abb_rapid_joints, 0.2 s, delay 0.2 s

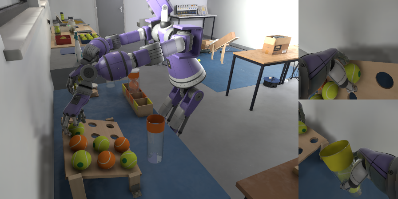R joints 103 4 -81 63 53 -63 56, 642 101 187, -3 16 -99, 99 16 0, 67, tips 15 5 124, 24 88 125, 7 88 126, -10 43 56. L joints 115 36 -111 40 76 -54 56, 699 429 174, 0 0 -100, -75 -66 0, 78, tips 15 0 125, 23 -94 125, 6 -94 125, -10 -40 66. Torso joints 454. Base. Camera 699 1194 668, -35 -81 -46, -92 39 0
T_ROB_R: MoveAbsJ [103.1,4.3,-80.5,62.8,52.8,-63.0,56.4], vmax, fine, tool0;
T_ROB_R: g_MoveTo 67.4;
T_ROB_R: Set_thumb [14.6,5.4,124.3];
T_ROB_R: Set_index [24.1,87.6,125.4];
T_ROB_R: Set_middle [6.6,87.9,125.8];
T_ROB_R: Set_ring [-10.2,43.1,55.8];
T_ROB_L: MoveAbsJ [115.4,36.2,-111.2,40.4,76.0,-54.0,56.1], vmax, fine, tool0;
T_ROB_L: g_MoveTo 78.4;
T_ROB_L: Set_thumb [14.6,-0.2,124.6];
T_ROB_L: Set_index [23.3,-93.6,125.4];
T_ROB_L: Set_middle [6.1,-93.5,125.4];
T_ROB_L: Set_ring [-9.8,-40.4,65.8];
Set_torso [453.8];
Set_base [0.0,0.0,0.0];

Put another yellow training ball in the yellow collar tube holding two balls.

T_ROB_R: MoveAbsJ [103.2,4.3,-80.5,62.8,52.9,-63.0,56.4], vmax, fine, tool0;
T_ROB_R: g_MoveTo 52.3;
T_ROB_R: Set_thumb [16.6,35.4,121.3];
T_ROB_R: Set_index [22.7,73.8,125.3];
T_ROB_R: Set_middle [6.6,73.9,123.8];
T_ROB_R: Set_ring [-10.1,42.4,56.5];
T_ROB_L: MoveAbsJ [113.8,35.8,-110.8,39.6,75.4,-52.8,56.7], vmax, fine, tool0;
T_ROB_L: g_MoveTo 78.8;
T_ROB_L: Set_thumb [14.7,-0.3,124.6];
T_ROB_L: Set_middle [6.1,-94.2,125.4];
T_ROB_L: Set_ring [-9.8,-40.4,65.9];
